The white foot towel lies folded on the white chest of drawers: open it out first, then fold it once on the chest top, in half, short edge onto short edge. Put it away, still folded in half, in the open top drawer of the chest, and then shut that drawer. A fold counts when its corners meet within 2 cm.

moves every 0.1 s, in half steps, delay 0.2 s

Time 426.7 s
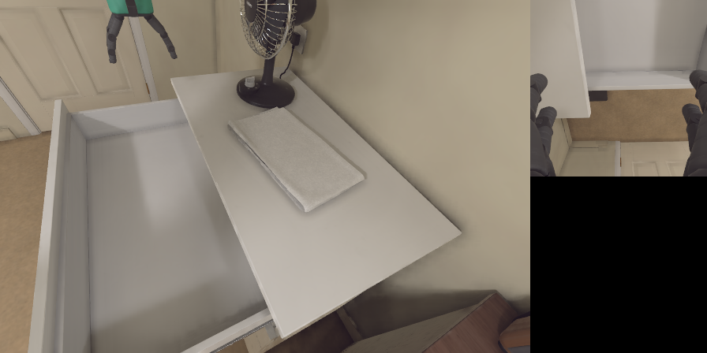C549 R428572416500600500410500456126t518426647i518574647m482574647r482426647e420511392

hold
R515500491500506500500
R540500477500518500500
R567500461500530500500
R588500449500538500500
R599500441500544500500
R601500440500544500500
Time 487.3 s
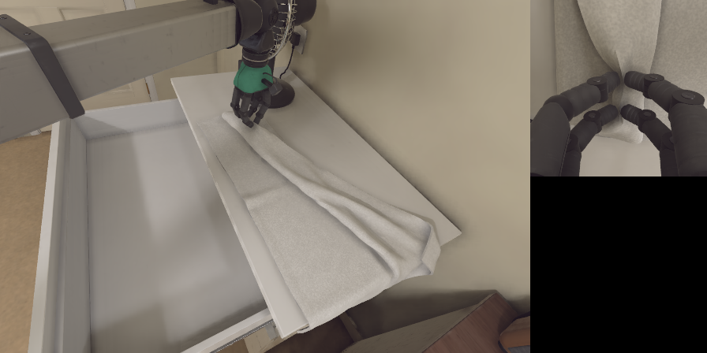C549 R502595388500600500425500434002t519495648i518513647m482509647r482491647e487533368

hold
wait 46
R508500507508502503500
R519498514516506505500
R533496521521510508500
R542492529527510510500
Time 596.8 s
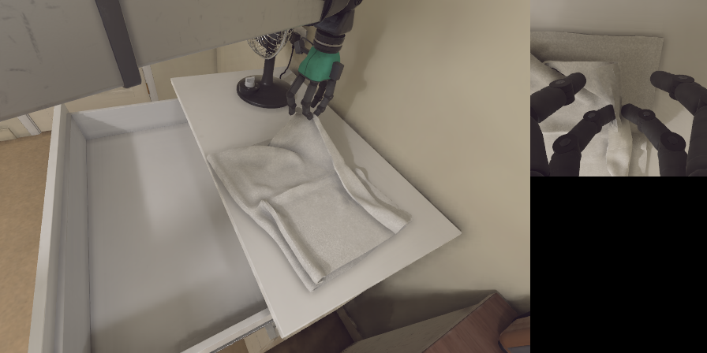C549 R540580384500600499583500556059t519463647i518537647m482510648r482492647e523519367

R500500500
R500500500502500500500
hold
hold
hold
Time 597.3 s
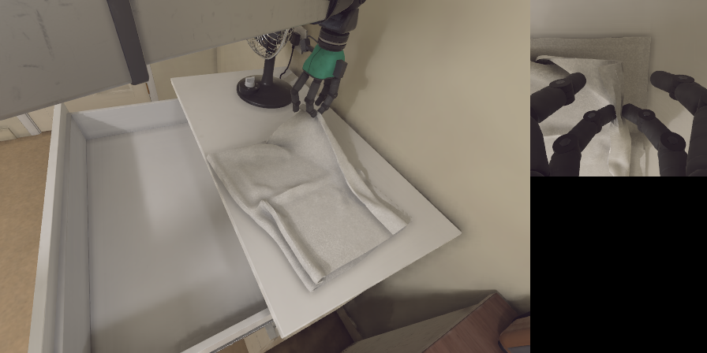C549 R541580385501600500584499554059t519463647i518537647m482510648r482492647e523519367

R503502514
R506500527
R504500522
hold
hold
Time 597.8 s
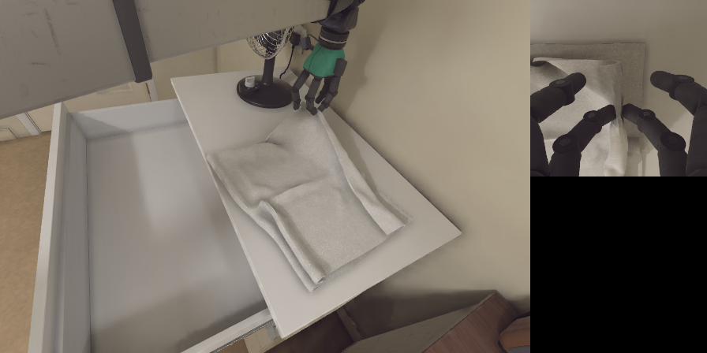C549 R542580389500600500584499554059t519463647i518537647m482510648r482492647e524519370

hold
hold
R500502500
R500512500e500512502
R500528500e500528502
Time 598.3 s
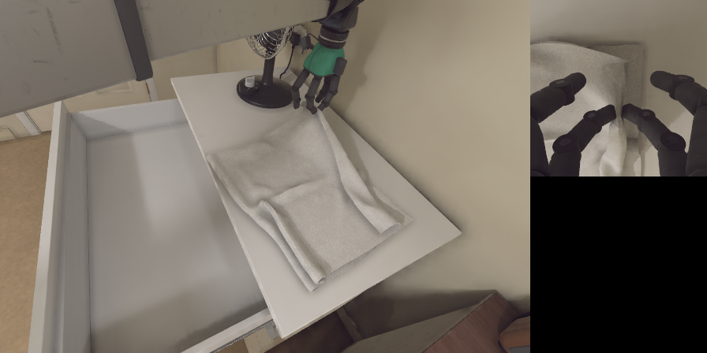C549 R541580389501600500584499554059t519463647i518537647m482510648r482492647e524519370

R500544500e500538502
R500554500e500544502
R500556500e500544502
R500556500e500542502
R500556500e500542502
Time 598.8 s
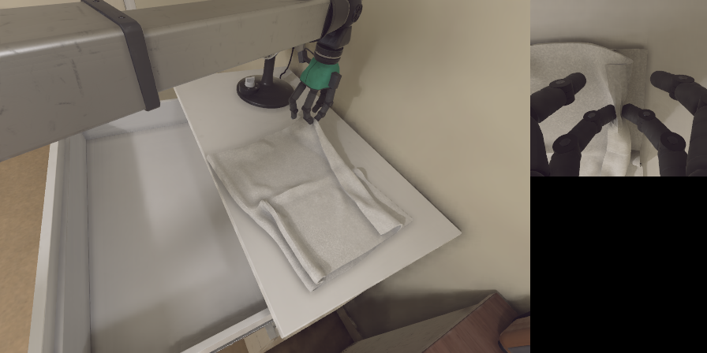C549 R541591389501600500584499554059t519463647i518537647m482510648r482492647e524529370

R500554500e500542502
R500544500e500542502
R500526500e500526502
hold
hold
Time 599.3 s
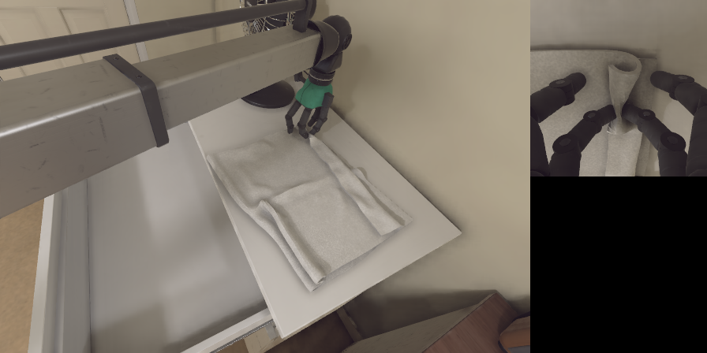C549 R541602389501600500584499554059t519463647i518537647m482510648r482492647e524540370

hold
hold
Rt500505500i500495500m500522498r500474499
Rm500531496r500467498
Rm500533496r500465497
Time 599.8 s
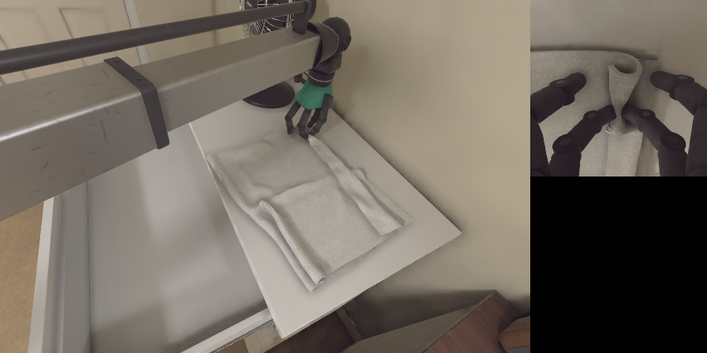C549 R541602389501600500584499554057t519464647i518537647m482511647r482489646e524540370

Rm500512499r500489499
Rm500498501r500503501
Rr500508502
hold
Rm500498501
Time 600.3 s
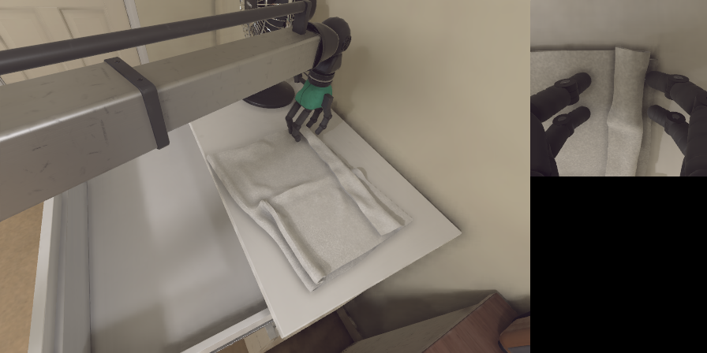C549 R541602389501600500584499554049t519467647i518533647m482534646r482465646e524540370

hold
hold
R496500496498500504500t500492500i500508500m500508500r500491500
R493500491495500508500t500485500i500515500m500515500r500484500
R494500494t500486500i500514500m500514500
hold
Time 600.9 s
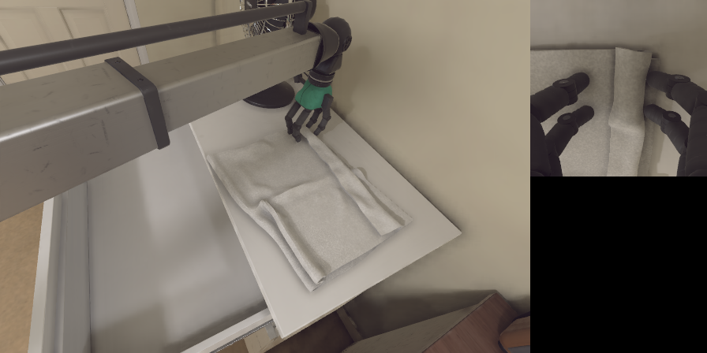C549 R541602388498600499584503554063t519460647i518539647m482539647r482460647e525540371

hold
hold
hold
hold
hold
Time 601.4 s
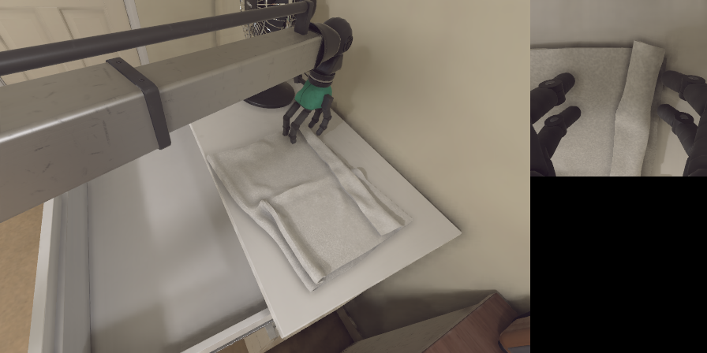C549 R540602388497600498584503554079t519452647i518547647m482547647r482452647e525540370

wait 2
R500502500
R500504500
R500506500
R500506500
R500508500
R500508500
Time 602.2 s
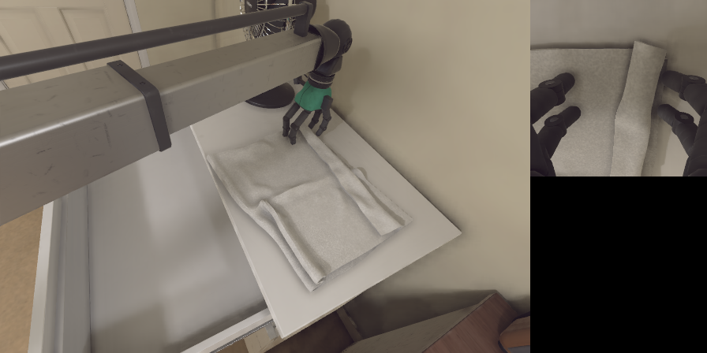C549 R540603388497600498584503554079t519452647i518547647m482547647r482452647e525541370

R500510500
R500510500
R500508500
R500500500
hold
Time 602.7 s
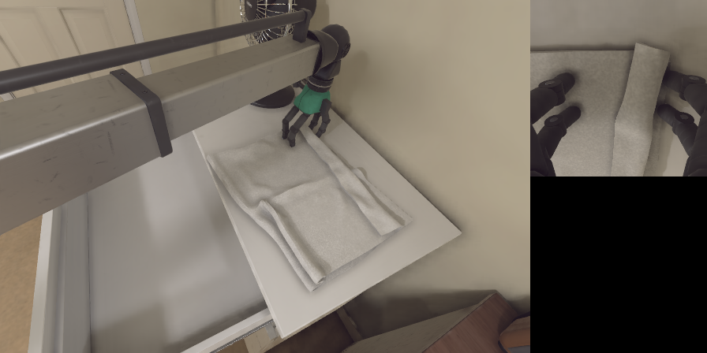C549 R540605388497600498584503554080t519452647i518548647m482548647r482452647e525544370

hold
hold
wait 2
R500498500
R500492500
R500490500
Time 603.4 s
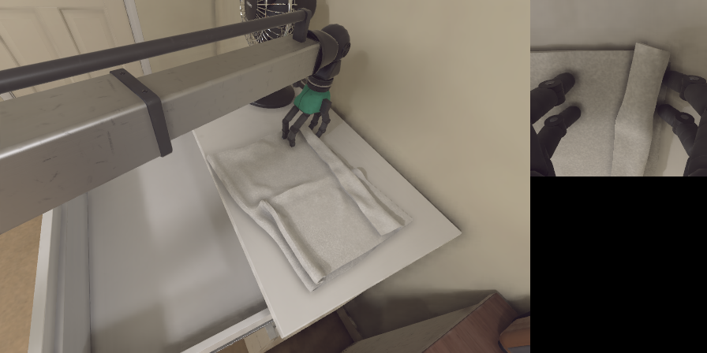C549 R540604388497600498584503554080t519452647i518548647m482548647r482452647e525543370

hold
hold
hold
R496500496500498500500
R491500491500496500500
R492500493
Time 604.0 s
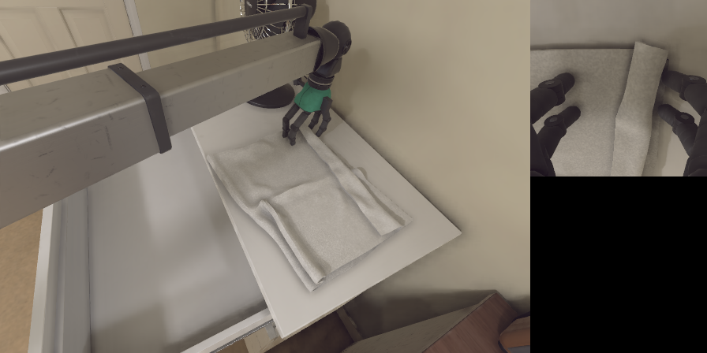C549 R540603387497600498584503555080t519452647i518548647m482548647r482452647e525542370

hold
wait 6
R500502500
R500504500
R500506500
R500508500
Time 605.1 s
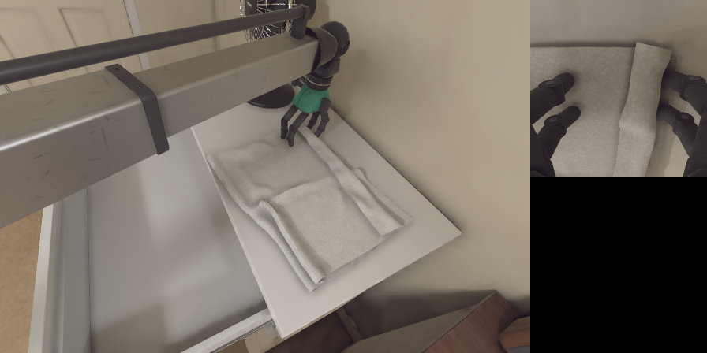C549 R539603386497600498583503555080t519452647i518548647m482548647r482452647e524542369

R500508500
R500508500
R500500500e500498500
hold
hold
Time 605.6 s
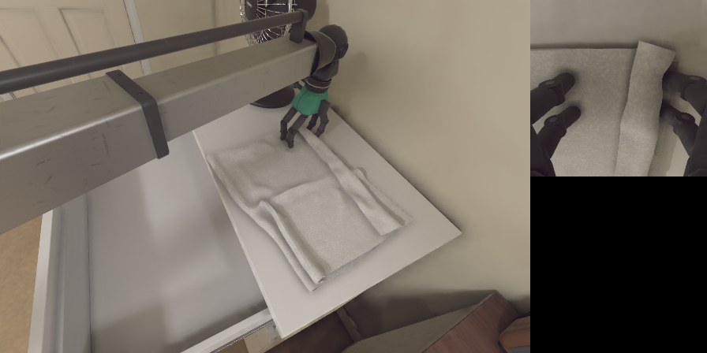C549 R539605386498600499583503556080t519452647i518548646m482549646r482452646e523543369

hold
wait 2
R500502500
R500504500
hold
Rm500499500
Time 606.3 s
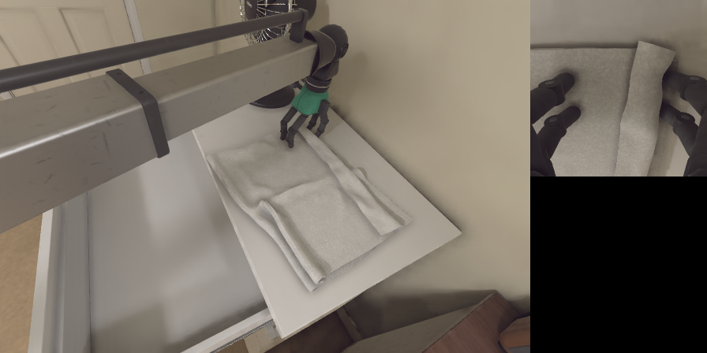C549 R539604386498600498583503555080t519452647i518548646m482548647r482452647e524543369

hold
hold
R496502498t499498499i500501500m500501500r500498500
R490502493t499488499i500511500m500510500r500488500
R487502491500500502500t500482499i500516500m500516500r500482500
R487502491t500482499i500516500m500516500r500480499
